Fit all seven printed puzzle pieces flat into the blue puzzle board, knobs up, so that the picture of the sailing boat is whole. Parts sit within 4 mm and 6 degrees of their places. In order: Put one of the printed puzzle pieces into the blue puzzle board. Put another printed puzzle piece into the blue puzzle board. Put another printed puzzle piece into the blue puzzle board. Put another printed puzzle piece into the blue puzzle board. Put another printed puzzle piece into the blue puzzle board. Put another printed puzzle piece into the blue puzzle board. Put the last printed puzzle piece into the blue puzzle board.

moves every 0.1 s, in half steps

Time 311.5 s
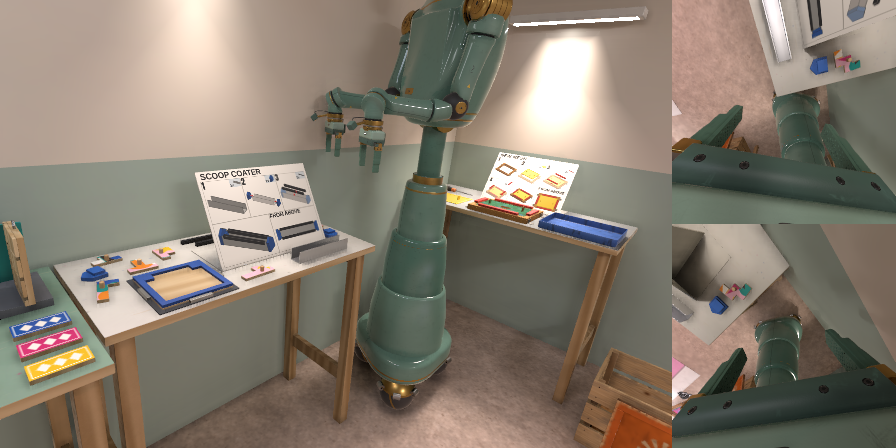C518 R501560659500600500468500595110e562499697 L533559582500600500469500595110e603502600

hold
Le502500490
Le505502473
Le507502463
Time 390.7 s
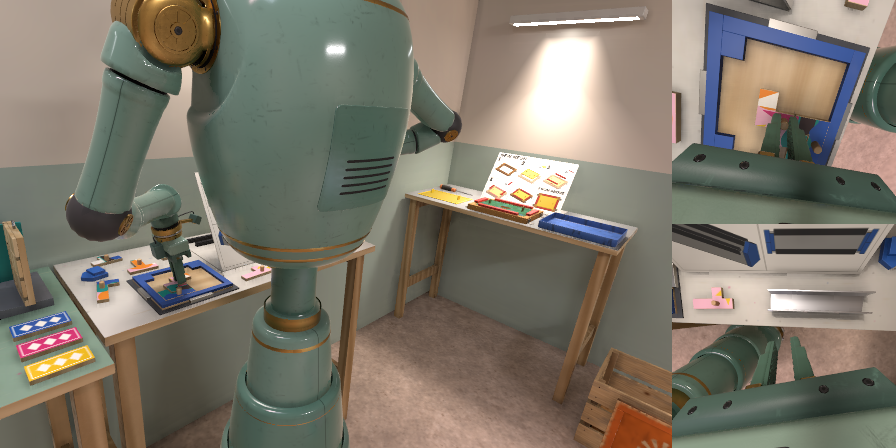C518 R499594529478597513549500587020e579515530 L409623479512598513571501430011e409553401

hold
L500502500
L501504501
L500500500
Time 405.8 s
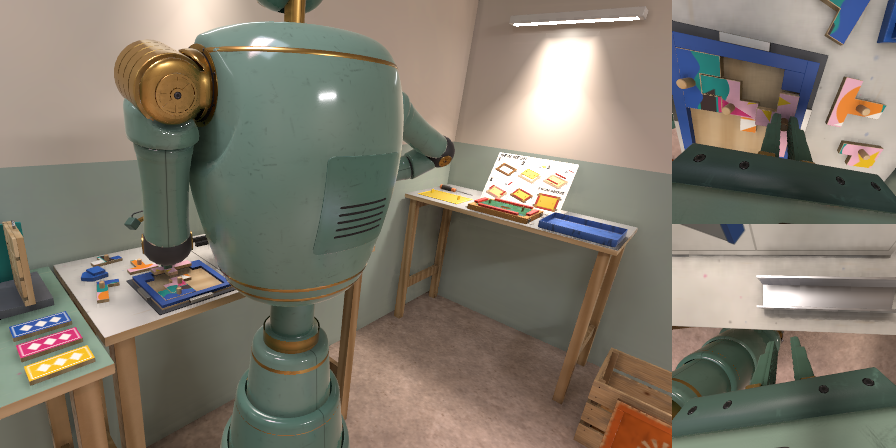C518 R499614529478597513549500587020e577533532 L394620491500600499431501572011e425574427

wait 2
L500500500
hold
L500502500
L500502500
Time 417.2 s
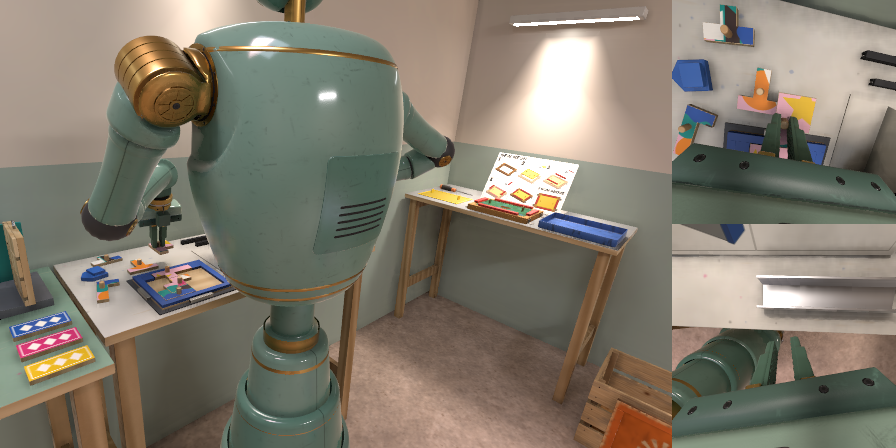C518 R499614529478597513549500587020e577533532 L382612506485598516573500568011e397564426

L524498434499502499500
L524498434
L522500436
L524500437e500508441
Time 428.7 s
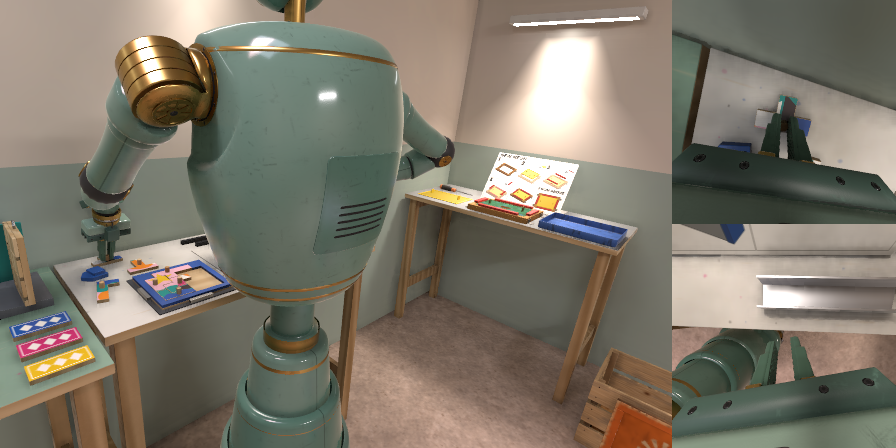C518 R499614529478597513549500587020e577533532 L343625509480597516563501577011e390550441

L500496500
L500492500
L500488500
L500484500
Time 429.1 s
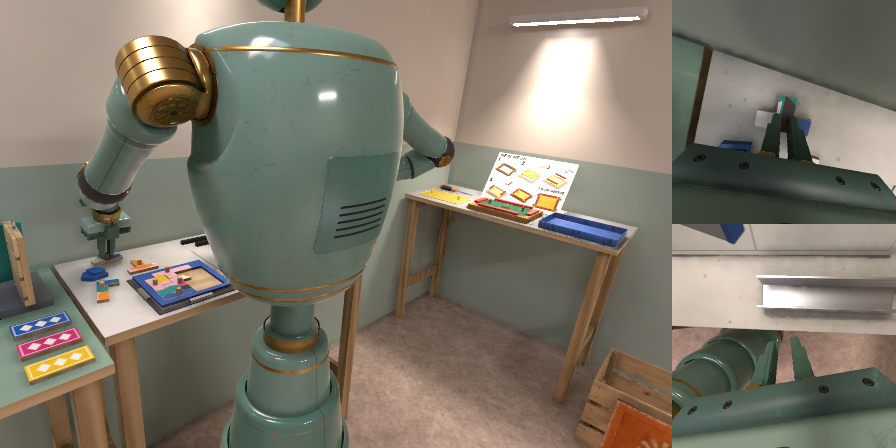C518 R499614529478597513549500587020e577533532 L343624509479597516563500577011e389550440

L501480499
L503466497500502500500
L509454495500506500500
L527458488500518500500
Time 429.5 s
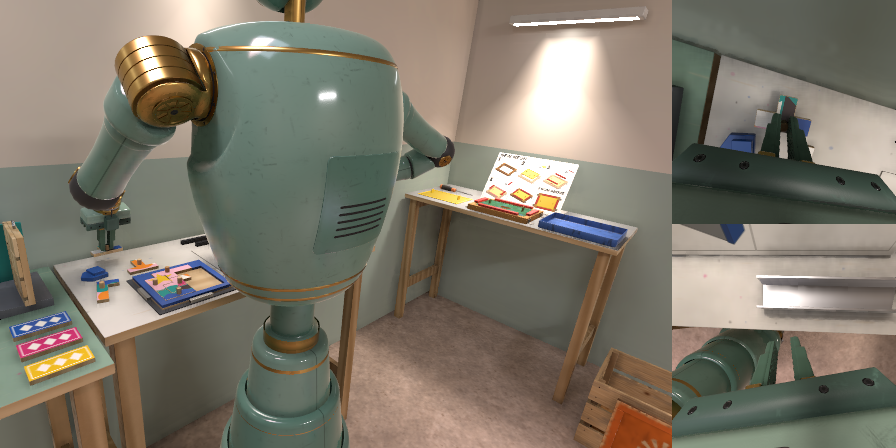C518 R499614529478597513549500587020e577533532 L345616509480596517566500575011e388552436

L543470482500528500500e491524446
L553484478500534500500
L556494478499536499500
L556498478499536499500
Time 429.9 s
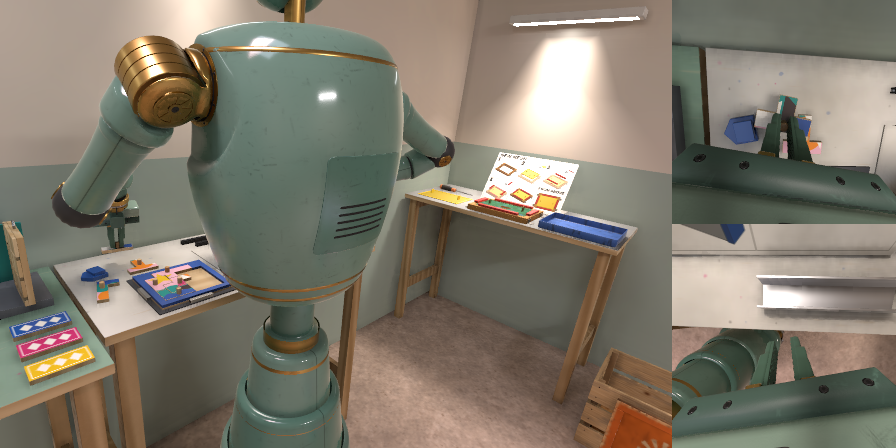C518 R499614529478597513549500587020e577533532 L356613504484596522583501556011e387557425

L556500478499536499500
L557500480499536499500
L557500480500536500500
L559500478501536499500
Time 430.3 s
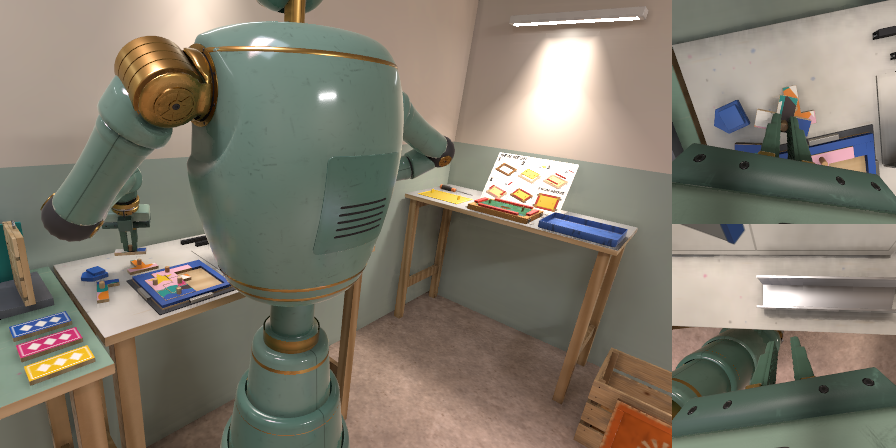C518 R499614529478597513549500587020e577533532 L368612500490596525595501533011e388560416

L559500478499536499500
L558500477499536499500
L556500478499536499500
L556500478499536499500
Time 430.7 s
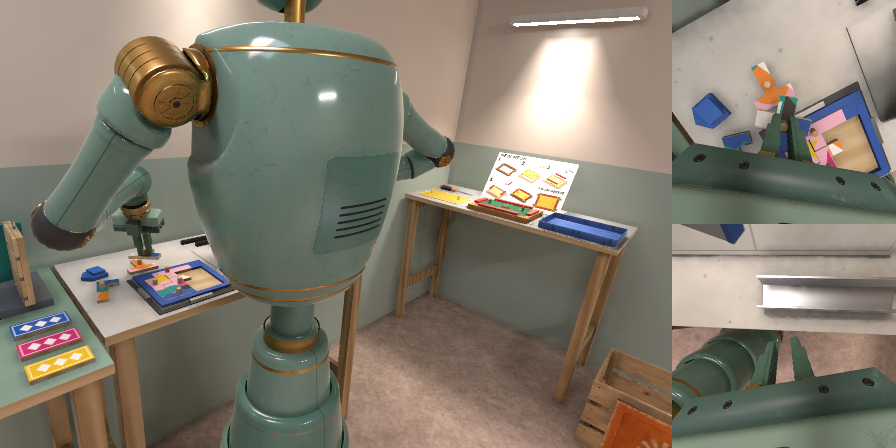C518 R499614529478597513549500587020e577533532 L380612495497596526600501506011e388562409

L556496478500536500500
L558498477500536500500
L556498478500536497500
L555498477499536499500
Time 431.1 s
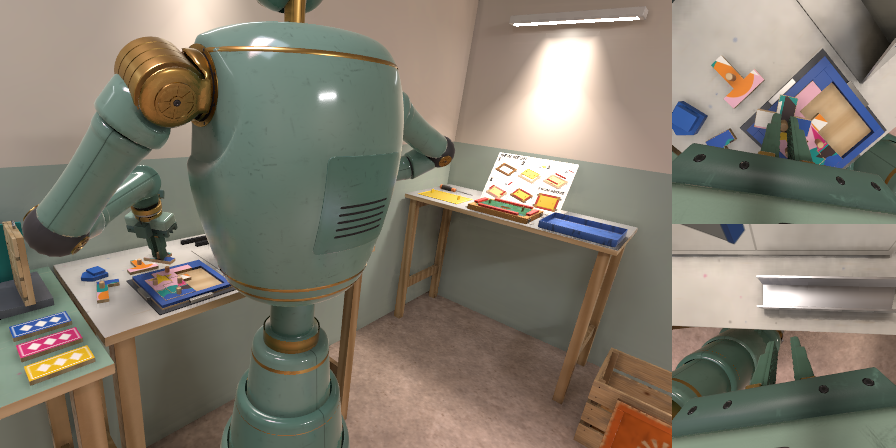C518 R499614529478597513549500587020e577533532 L392612490505596526598501479011e388563404

L556498475500536500500
L558498477500534500500
L556498478500534500500
L555498477499536499500
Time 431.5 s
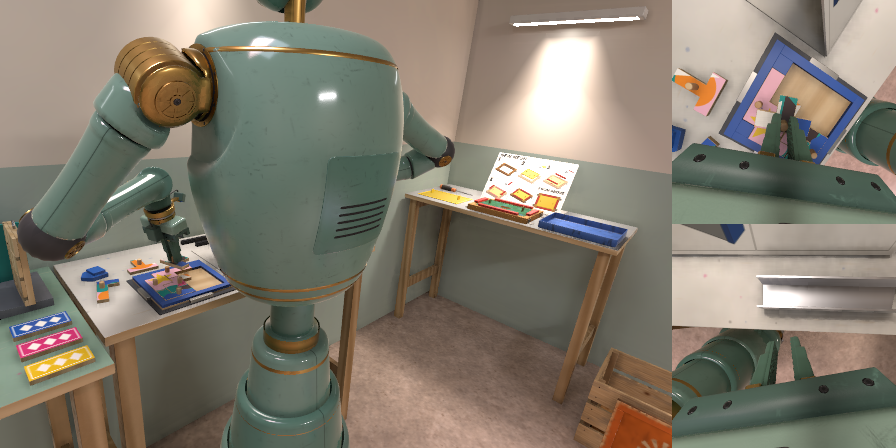C518 R499614529478597513549500587020e577533532 L405611485511596524589501454011e389563401

L556500475499536499500
L556504475500536500500
L553510478500534500500
L539526483500524500500
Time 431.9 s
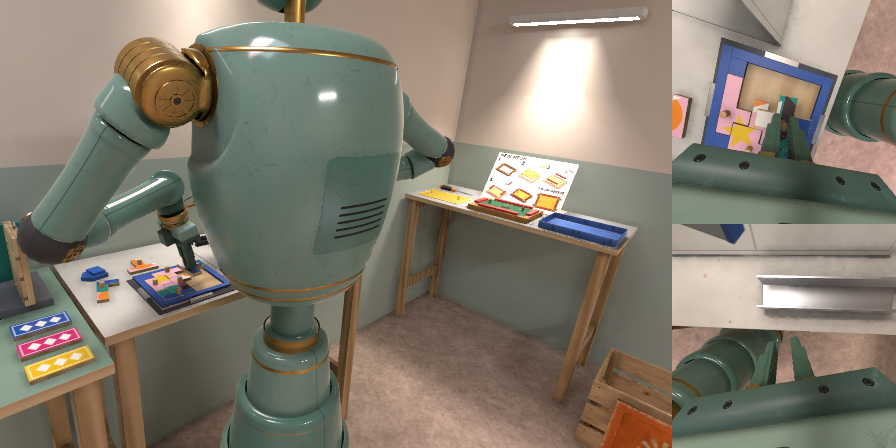C518 R499614529478597513549500587020e577533532 L416613480517596520574501433011e390564399

L523538490500514500500
L512534495
L504522499500502500500
L500510500
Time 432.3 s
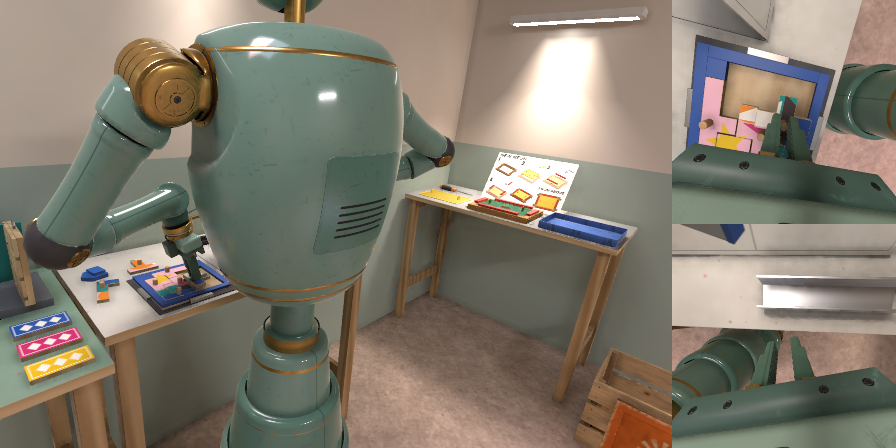C518 R499614529478597513549500587020e577533532 L418620479518597519571501430011e392565398

hold
L499500499
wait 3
L500500500
L500502500
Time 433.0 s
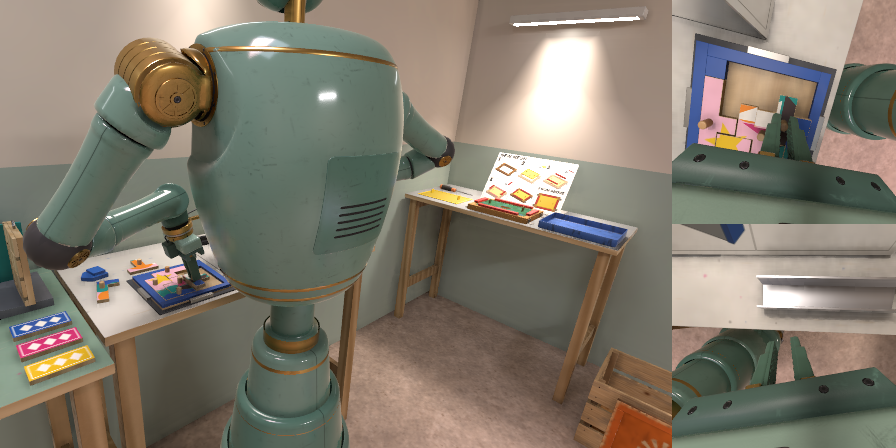C518 R499614529478597513549500587020e577533532 L418620479518597519572501430011e392565398

L501504501
L501506501500502500500
L500506500
hold
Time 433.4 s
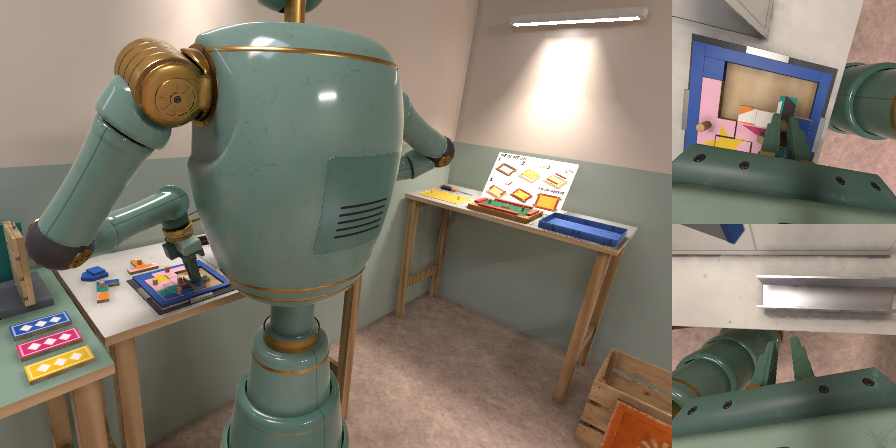C518 R499614529478597513549500587020e577533532 L418621479518597519571501429011e393566398

L500502500
L500504500
hold
L501502499
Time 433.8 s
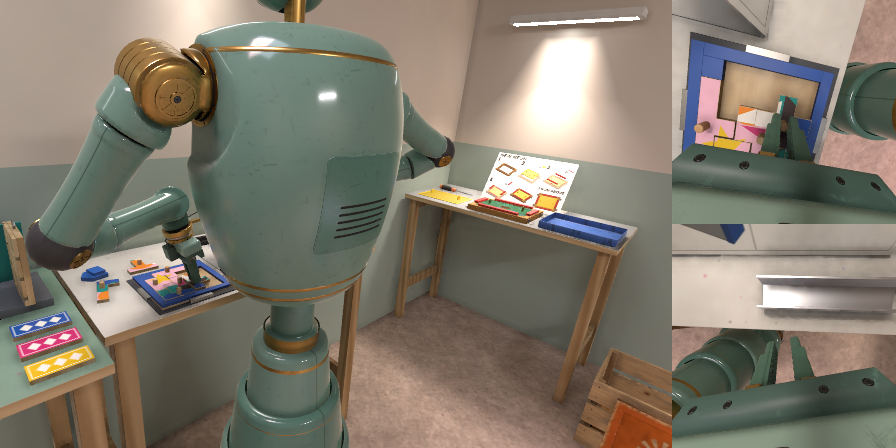C518 R499614529478597513549500587020e577533532 L418622479518597519571501430011e393566398

L501502499
L500504500
hold
L500502500
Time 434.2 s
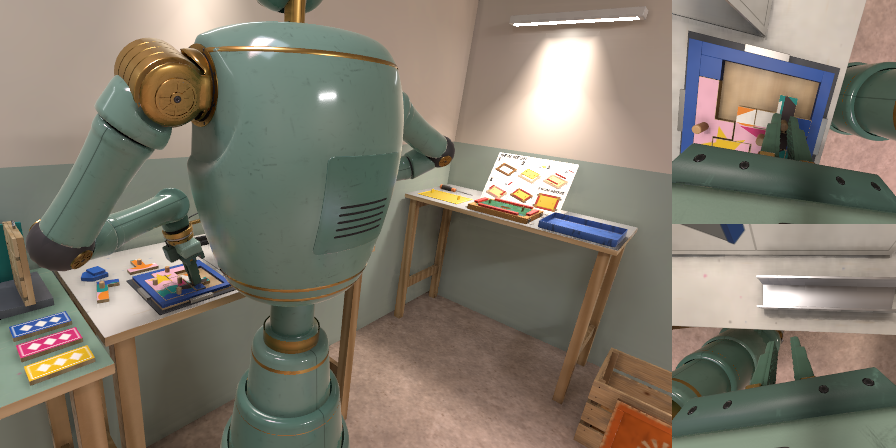C518 R499614529478597513549500587020e577533532 L418623479518597519571501429011e393566398

L500502500
L499504499
hold
L500502500
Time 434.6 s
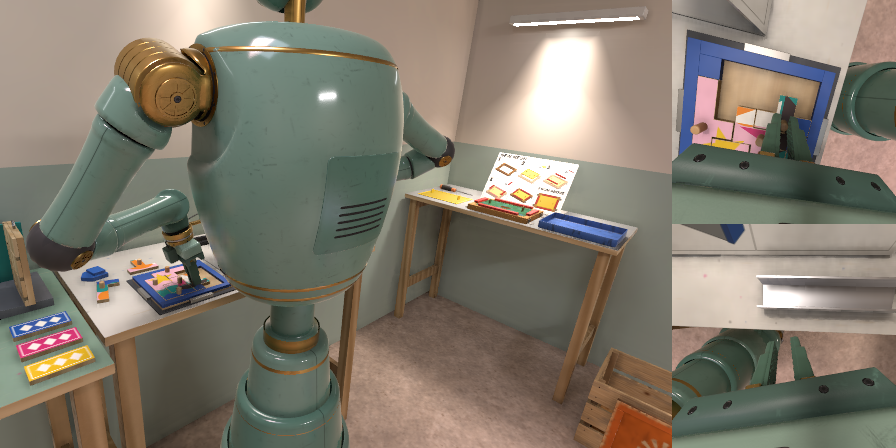C518 R499614529478597513549500587020e577533532 L418623479518597519571501430011e393566398

hold
L500500500
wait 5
L500500500500500500515
L500500500500500500509
hold
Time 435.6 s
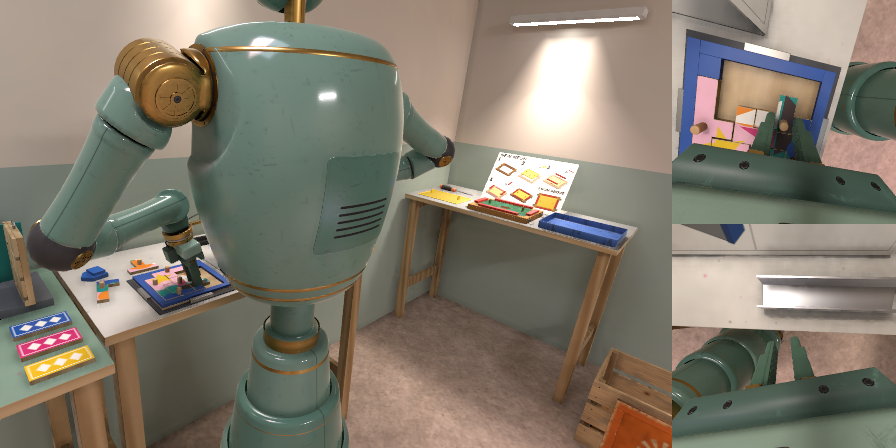C518 R499614529478597513549500587020e577533532 L418623479518597519571501430021e393566398

hold
L500498500
L500494500
L500490500501500499506
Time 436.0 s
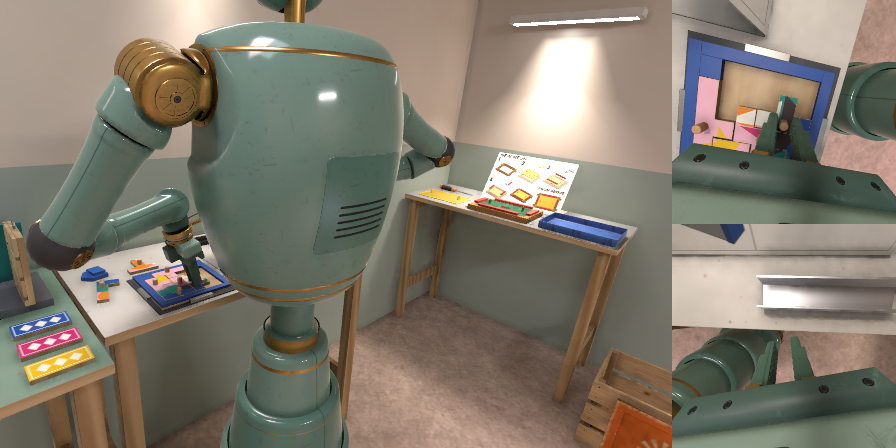C518 R499614529478597513549500587020e577533532 L418623480518596519571501430020e393566398

L499486499
L499480499500502500500
L494466503499506501500
L488458508500512503500
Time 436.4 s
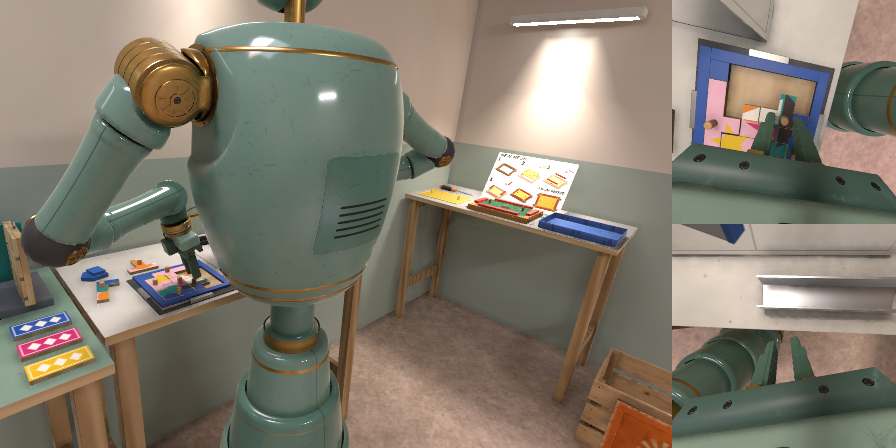C518 R499614529478597513549500587020e577533532 L417617480518597519569501427026e391565399

L475468515501522504500
L465484518500532506500
L461492520498536507500
L461496520498536507500
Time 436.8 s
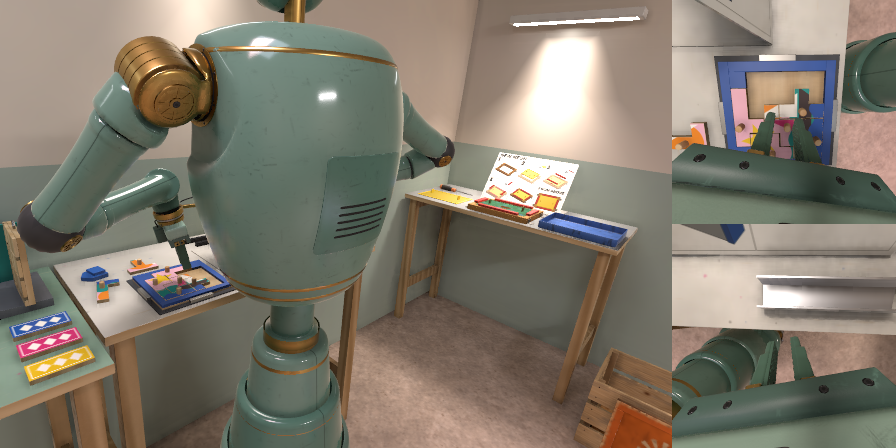C518 R499614529478597513549500587020e577533532 L410613484518597514550504413026e386561404

L462498518498534507500
L462500518500534506500
L461500520500536506500
L460500521500536508500
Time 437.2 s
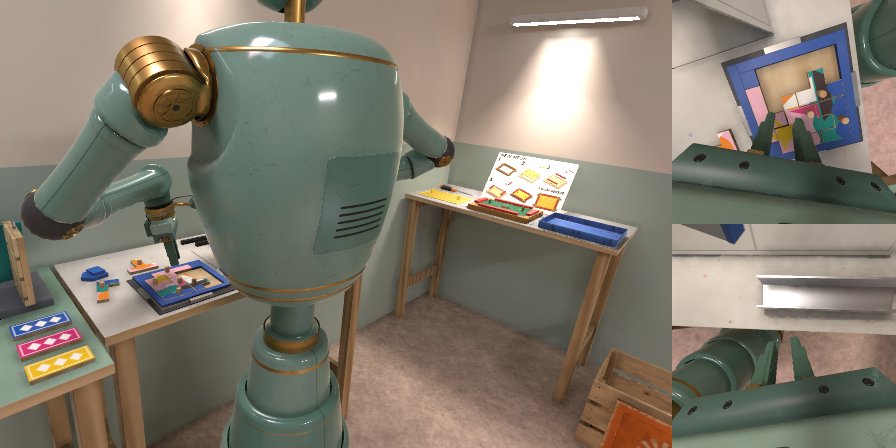C518 R499614529478597513549500587020e577533532 L402613488516598509525505403026e384558410

L461498520500536508500
L462498518500534506500
L461498520500534506500
L461500520500536508500
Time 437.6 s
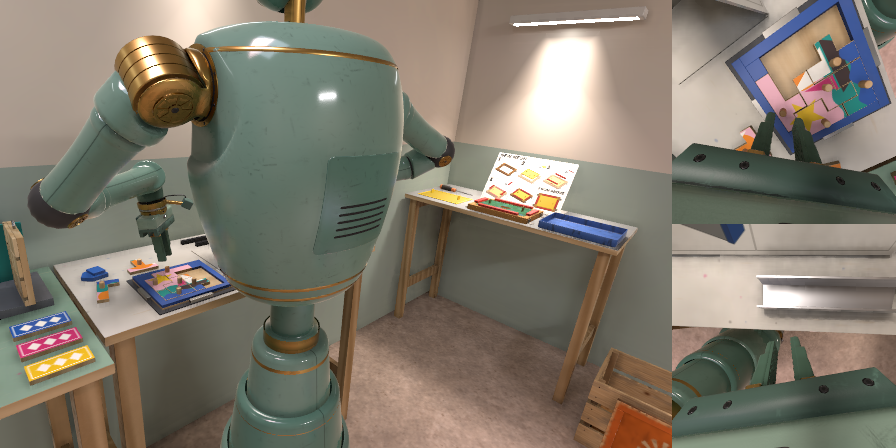C518 R499614529478597513549500587020e577533532 L393613492513599504498505400026e382555417

L461500520500536508500
L460498518501534507500
L461498520501534507500
L461500520500534508500
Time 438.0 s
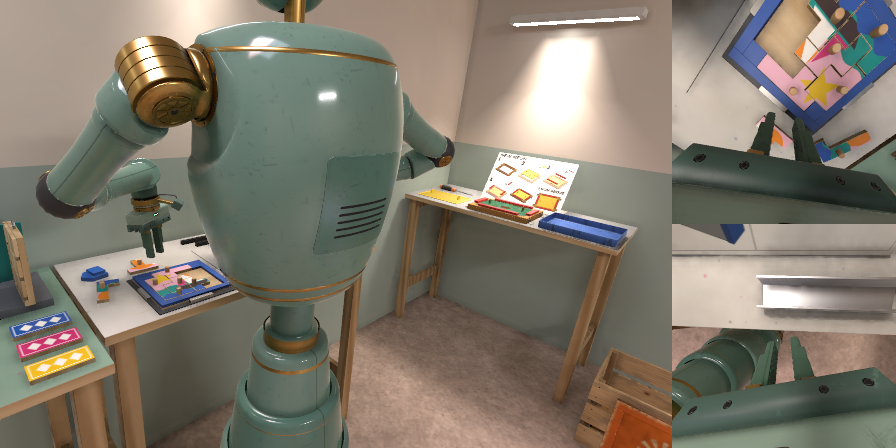C518 R499614529478597513549500587020e577533532 L385614497509600501472504404026e382552423

L460500521498536507500
L461502520500536506500
L460504521501534507500
L460508521502534509500
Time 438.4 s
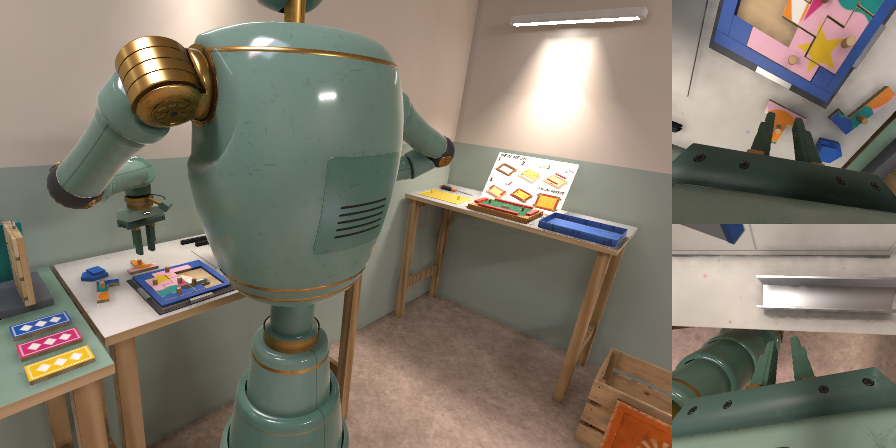C518 R499614529478597513549500587020e577533532 L376614501504600499447501415026e382550430

L461514523503532506500
L467518520503526506500
L475516515503518506500
L484512509503510503500
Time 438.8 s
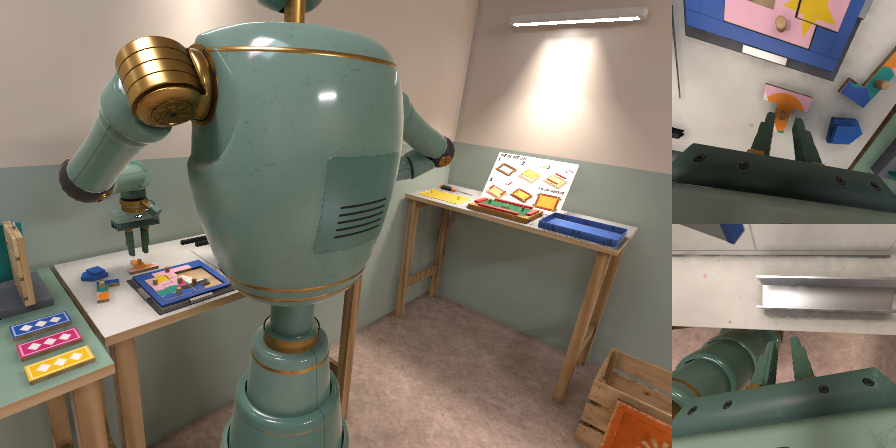C518 R499614529478597513549500587020e577533532 L370618505501600500433501425026e384548435

L493506504
L497500500501502501500
hold
L501500499500500500500
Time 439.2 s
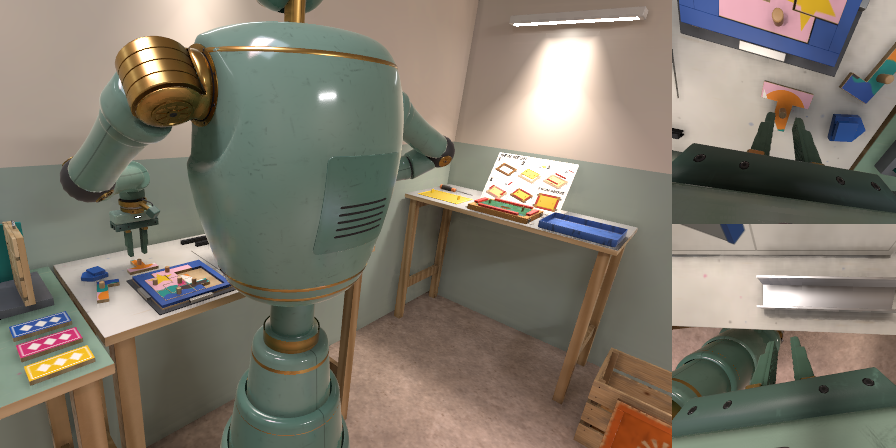C518 R499614529478597513549500587020e577533532 L369618505500600500432501427026e384548436

L501500499500500500495
L501502501
L500504500
L501508501500498500500
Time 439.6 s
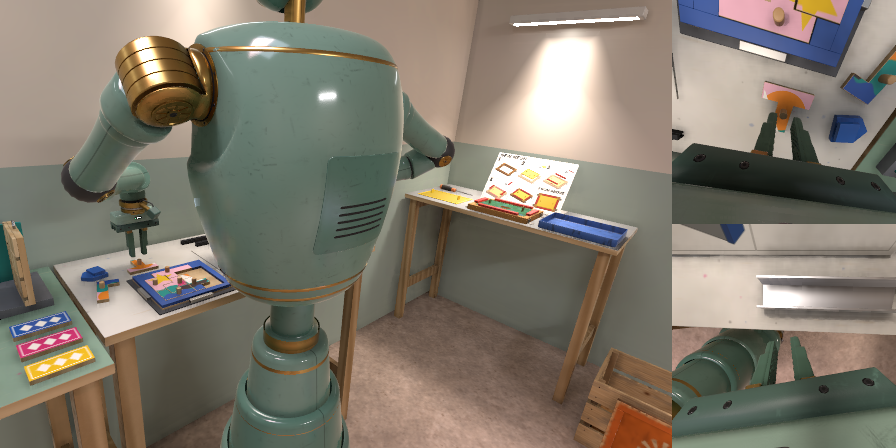C518 R499614529478597513549500587020e577533532 L369619505501600500432501427021e384548436

L501512499
L501514499
L503516500
L503518500
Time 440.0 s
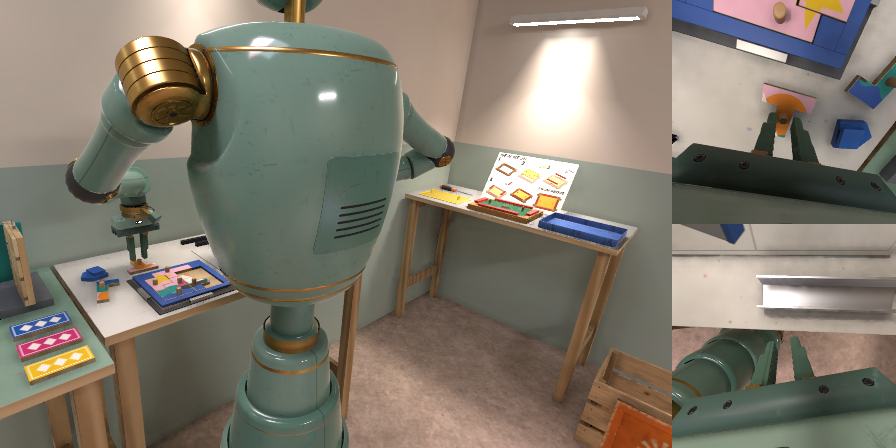C518 R499614529478597513549500587020e577533532 L369623505501600500433501426021e386549437

L501518499
L500514500
L500510500
L500508500
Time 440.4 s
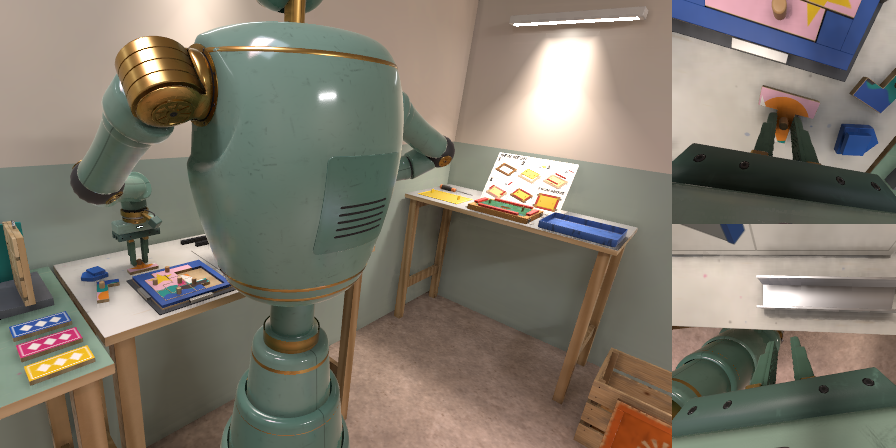C518 R499614529478597513549500587020e577533532 L369626505501600500433501426021e387549438

L500506500
hold
hold
L500500500500500500479
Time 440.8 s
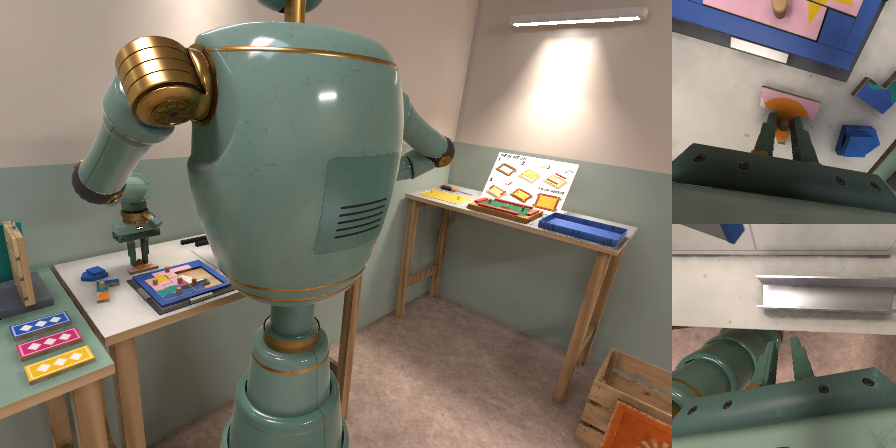C518 R499614529478597513549500587020e577533532 L369626505500600500433501426019e388549439

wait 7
L500498500
hold
L500496500
L500494500
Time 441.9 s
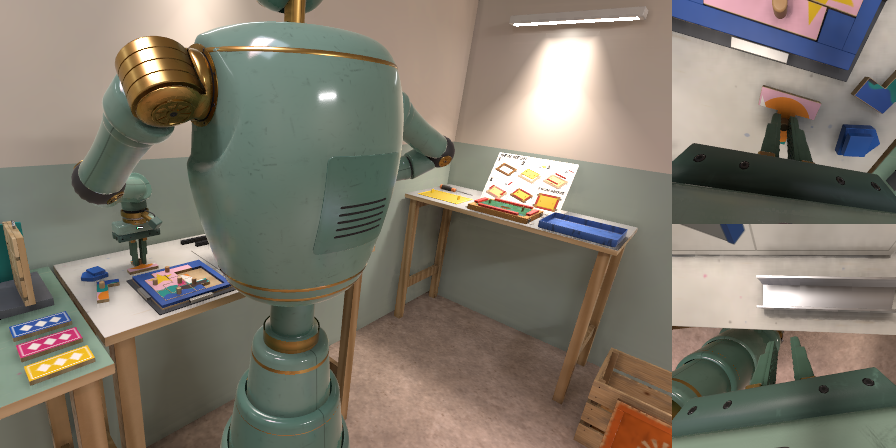C518 R499614529478597513549500587020e577533532 L369626506501600500433501426011e387549439

L499492499
L499490499
L500490500500496500500
L500490500500490500500
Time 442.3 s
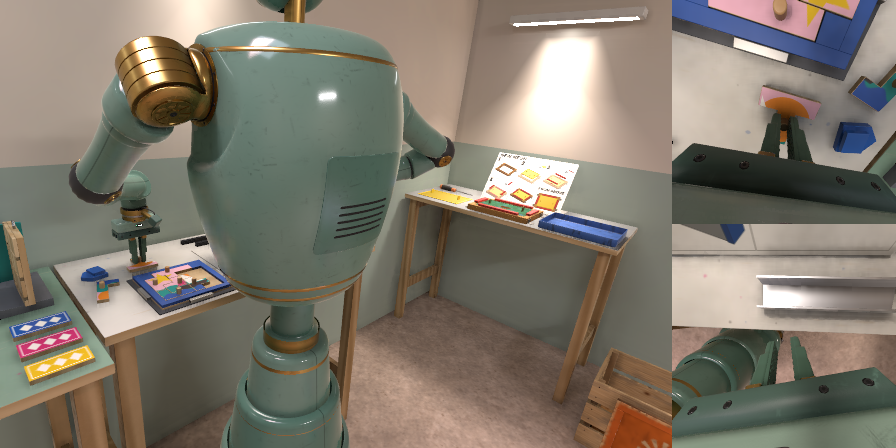C518 R499614529478597513549500587020e577533532 L369624506501600500434501425011e387549438

L501484499500484500500
L501476499500476500500
L501472499500468500500
L503472500500466500500
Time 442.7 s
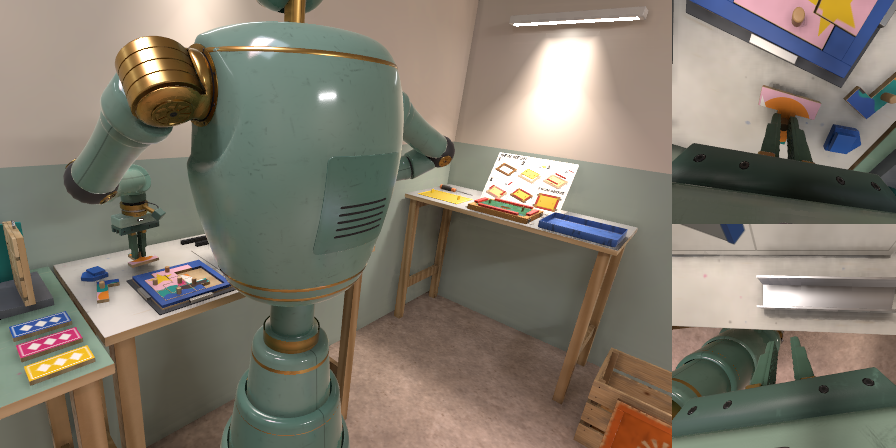C518 R499614529478597513549500587020e577533532 L369620506500600501448501415011e385549436

L506476497499464499500
L510482496499464499500
L514486495500464500500
L517488495500464500500
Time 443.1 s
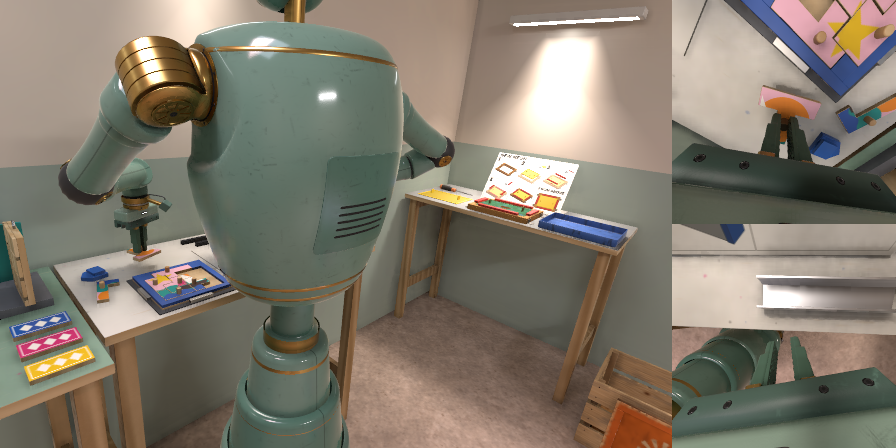C518 R499614529478597513549500587020e577533532 L371616505500600501472501404011e384549434

L517492495500462500500
L516494494500462500500
L517494492499464499500
L519494494499464499500
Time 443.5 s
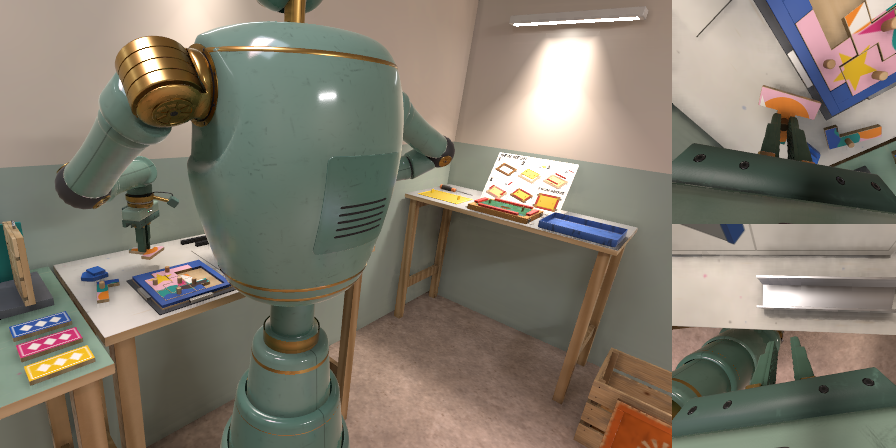C518 R499614529478597513549500587020e577533532 L375614504500600501500501400011e384550432

L520496495500464500500
L521496494500464500500
L520496492500464500500
L520498492500464500500
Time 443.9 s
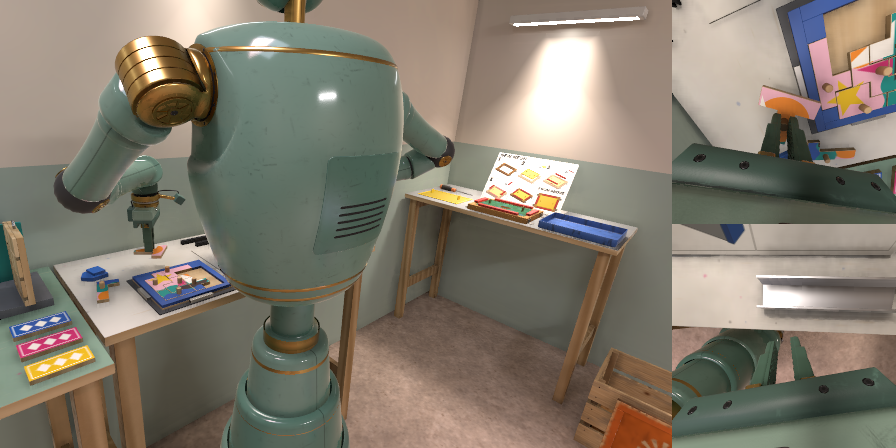C518 R499614529478597513549500587020e577533532 L379613503500600501527501404011e384552430

L521498494500462500500
L521496494499464499500
L521498494499464499500
L520498495500464500500
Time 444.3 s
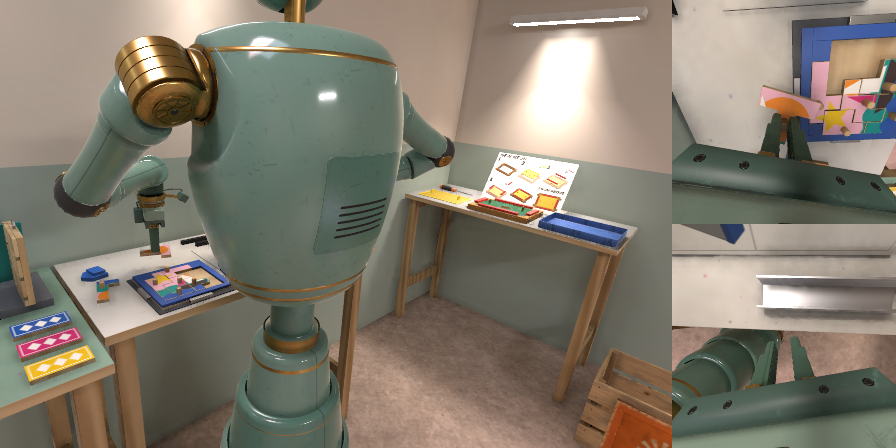C518 R499614529478597513549500587020e577533532 L384613501500600501553500415011e385554429

L520498492500464500500
L520498492500464500500
L521498494500464500500
L521498494499464499500e513512496
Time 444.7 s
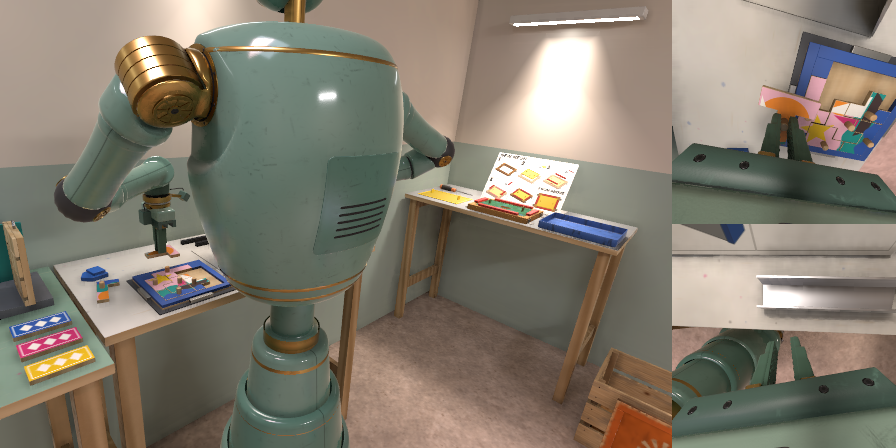C518 R499614529478597513549500587020e577533532 L388612500500600501574501432011e386555427

L520498492499462499500
L520498492500464500500
L521498494500464500500
L521500494500464500500
